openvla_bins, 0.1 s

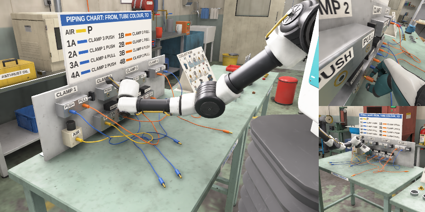R -163 45 1116, -42 75 51, 43 -33 84, 10, tips 15 29 124, 15 66 125, 7 44 67, -10 42 60, -22 40 54. Base. Camera 528, 1 -92 -38

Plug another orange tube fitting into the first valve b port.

128 128 128 128 128 128 28 128 128 128 128 128 128 128 128 128 128 129 129 128 128 130 128 128 128
